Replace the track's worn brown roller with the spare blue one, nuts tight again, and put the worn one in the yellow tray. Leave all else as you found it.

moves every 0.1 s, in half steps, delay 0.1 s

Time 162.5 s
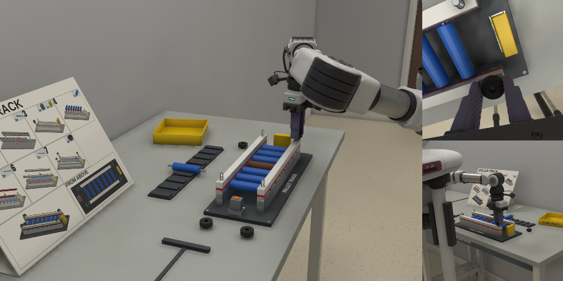C519 R558611577500600499529501596027e556551487

R501498498500372500500e497510497
R501498498500372500500e502496499
R501498498500372500500e500502500
R501498498500380500500e504490499
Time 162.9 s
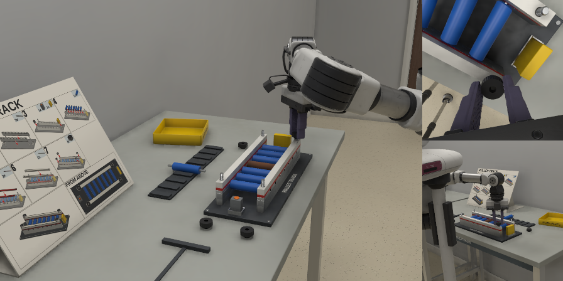C519 R558610577500600500444500583027e557552487

R501498498500422500500
R501498498498468499500
hold
hold
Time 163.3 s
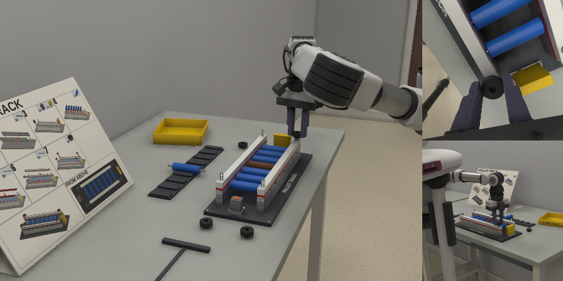C519 R558610577500600500419500558027e557550487

R500490500500500500500
R500480500
R500470500
R500468500500504500500
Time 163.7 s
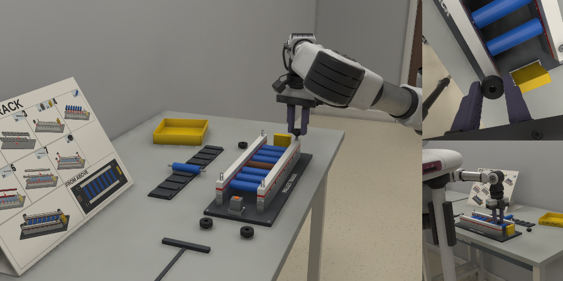C519 R558607577500600500419500558027e558548487

R502478507500516500500
R506490516500534500500
R510498530500562500500
R512498543500586500500e463536548
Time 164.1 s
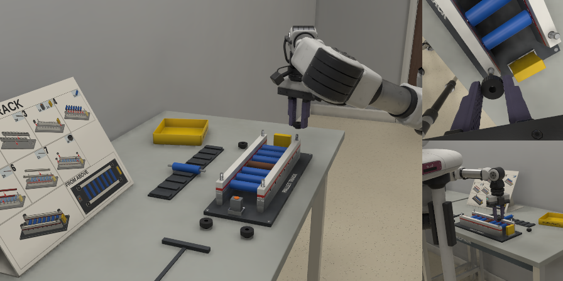C519 R559604580500600500434500575027e556549490

R514496552500602500500
R515494554500608500500
R518494553500610500500
R518498551500610500500
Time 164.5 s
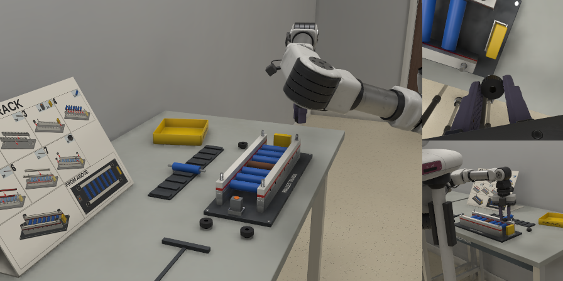C519 R563603591500600499502501600027e549556502

R516512546500598500500e475540557
R512528539502582501500
R509552528502562501500
R505572518500546500500
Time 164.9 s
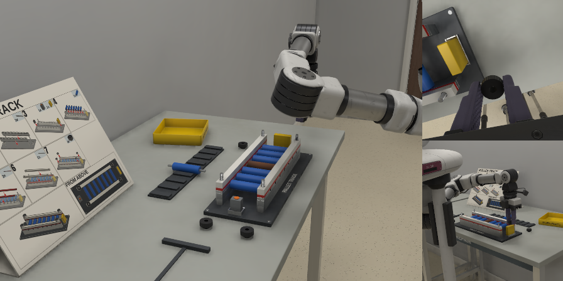C519 R565608599500600500558500582027e544564512

R502584513500532500500
R501584511500526500500
R502568507500520500500
R501548504500512500500
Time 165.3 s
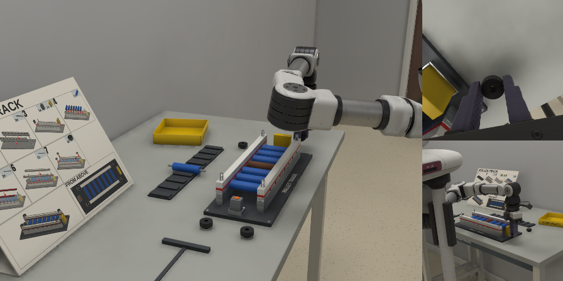C519 R566624601500600499573501569027e543573514

R499528502
R500516500
hold
hold
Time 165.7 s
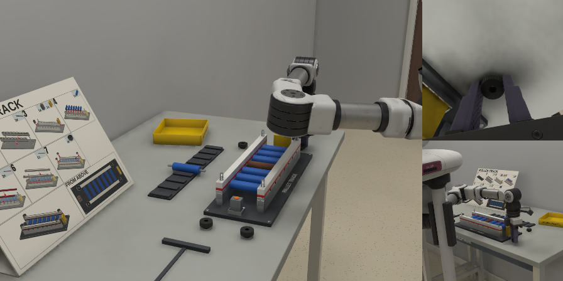C519 R566628601500600499574500567027e543575514

hold
R498500499500502500514
hold
R500500500
hold
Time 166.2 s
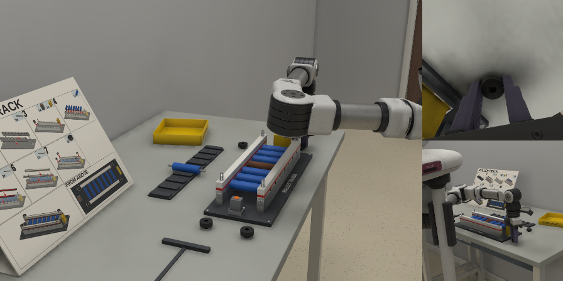C519 R565628601500600499575500567027e543575514

hold
hold
R500494500
R500484500
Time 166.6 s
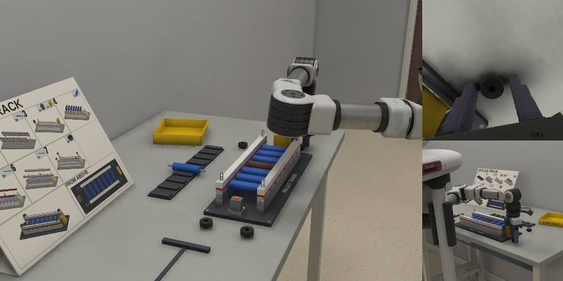C519 R566628601500600499575500567041e543575514

R498474501
R498468501e500490500
R500464500500502500500e500490500
R501460498500506500500
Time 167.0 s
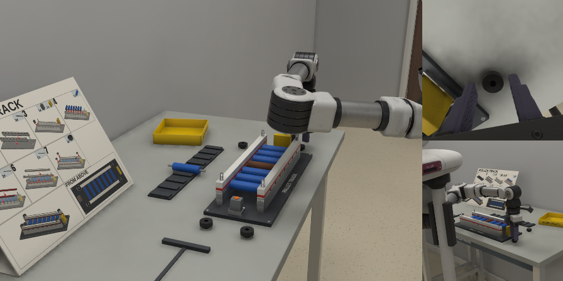C519 R565623601500600499575500567041e543572514

R497444495500512500500
R491420489500522500500e510450488
R478416475500530500489e517436470
R461432453500534500500e525438443
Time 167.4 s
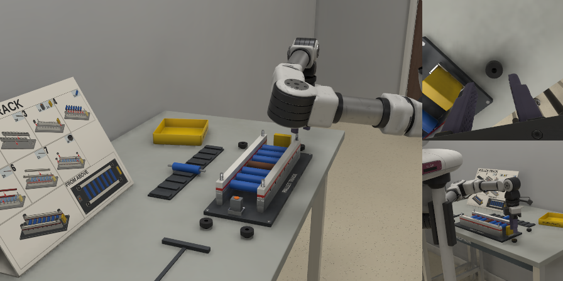C519 R564610600500600500582500558041e545563511

R443460431500538500500e528464417
R430484413500540500500e530494405
R422500402498542499500e538496399
R419504399498542499500e540502405
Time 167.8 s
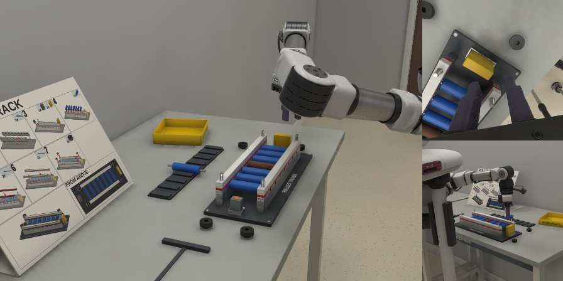C519 R553603585500600500594500534030e551559493

R419500399500542500500e547494411
R420500402500544500500e544502421
R418500403500544500500e538512434
R415502405500544500500e538498447
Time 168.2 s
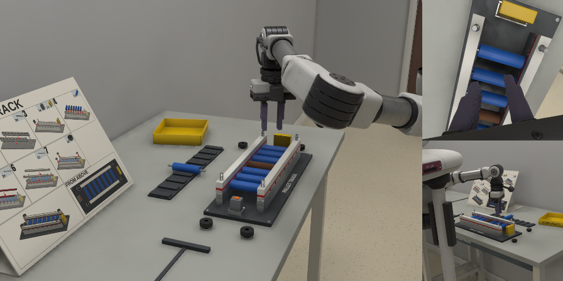C519 R536603565500600500600500505030e560560477

R420508410499544502500e533498458
R434518420498546501500e525510465
R454528443499542502500
R471530464500534500500
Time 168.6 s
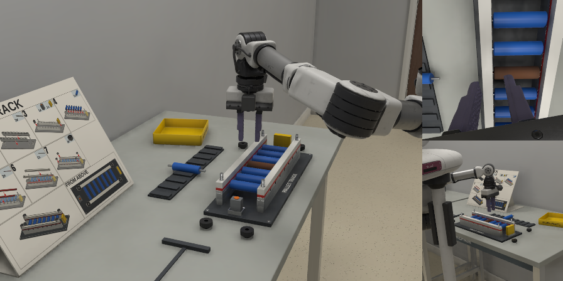C519 R521605548500600500597500474030e565563469

R488520484500522500500
R495510494
hold
hold
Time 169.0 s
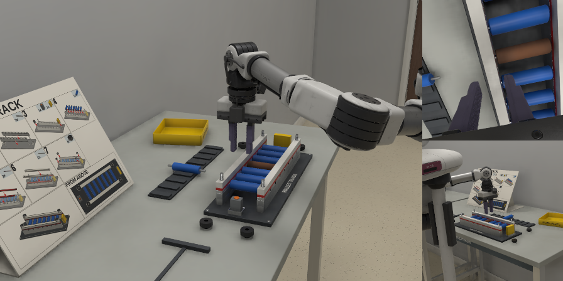C519 R519609544500600500592500462030e565565468

hold
R502510501
R504522501
R502534501
R502538501
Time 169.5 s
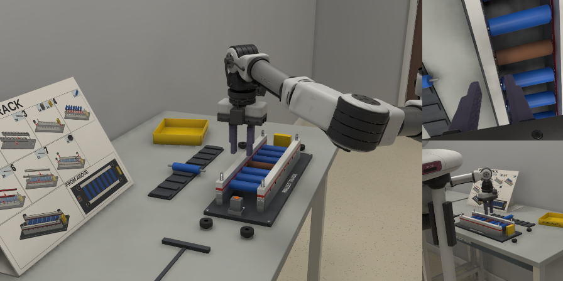C519 R519612544500600500592500462030e565567468

R502530501
R502520501
hold
hold
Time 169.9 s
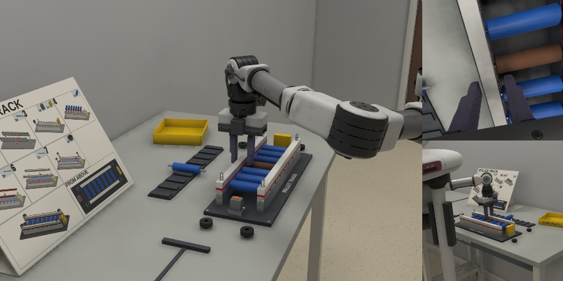C519 R519617545500600500592500462030e565569467

hold
R500500500500500500470
hold
hold
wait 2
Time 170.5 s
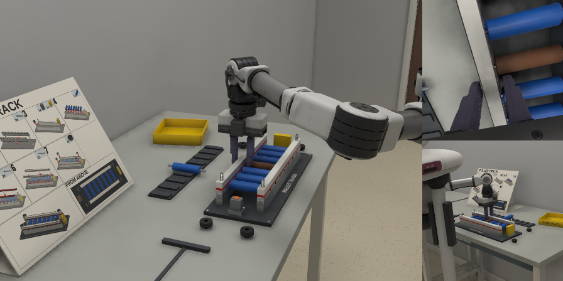C519 R519617545500600500592500462016e565569467

hold
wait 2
R500492500
R500486500
R500476500
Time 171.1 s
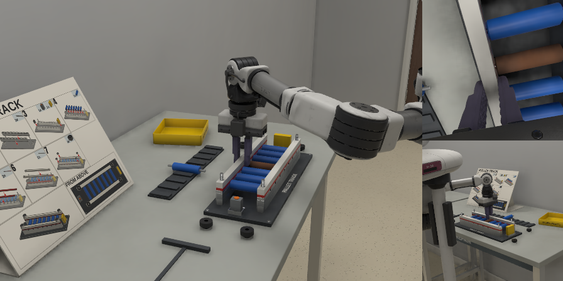C519 R519616545500600500592500462015e565568467

R500470500
R500464500
R500462500
R501458498
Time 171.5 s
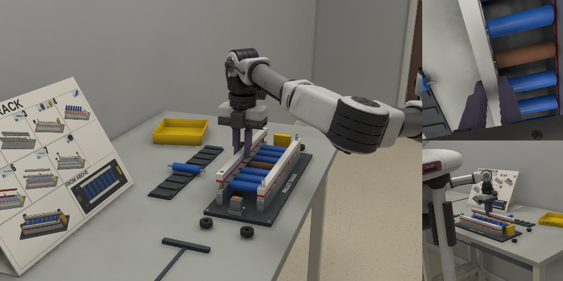C519 R519611545500600500592500462015e565566468

R501460498
R501472498
hold
hold
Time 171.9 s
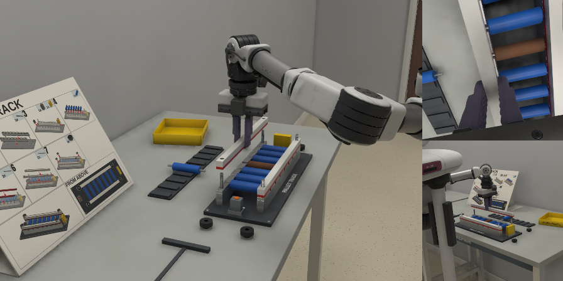C519 R520604544500600500592500462015e566562468

hold
R483496508
R464494517
R443500525
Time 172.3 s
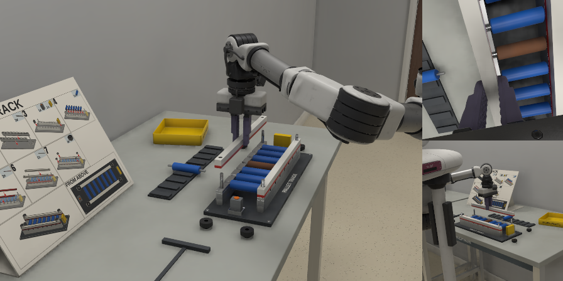C519 R516603546500600500592500462015e564562471

R436516525
R448546520
R467574513
R481588507
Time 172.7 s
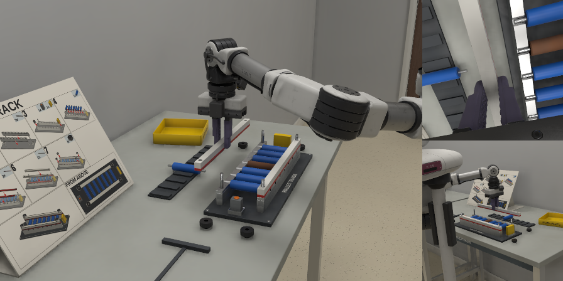C519 R506612550500600500592499462015e558566477

R488584505
R493568502
R498550501
R500530500
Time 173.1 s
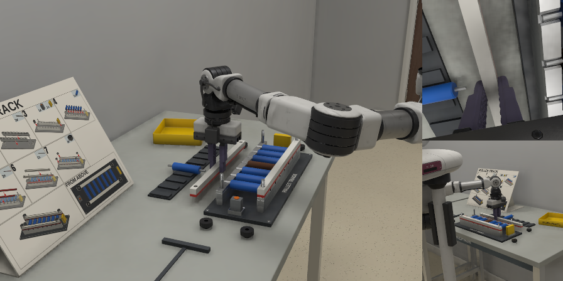C519 R504626550500600500592500462015e557573477

R502518501
hold
hold
hold
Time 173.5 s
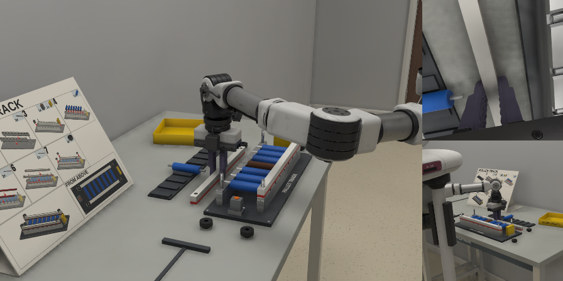C519 R504628550500600500592500462015e557574477

R500500500500500500515
hold
hold
hold
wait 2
